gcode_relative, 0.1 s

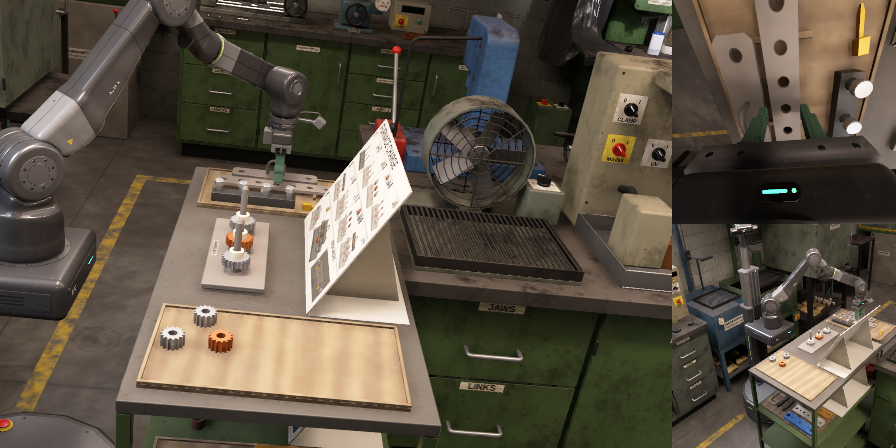R 550 372 50, 0 0 -100, 0 -100 0, 46. Base. Camera 540 -1416 737, 9 91 -41, 99 -3 13

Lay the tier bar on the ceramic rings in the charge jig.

G91 G1 X-1.0 Y-1.0 Z-1.0
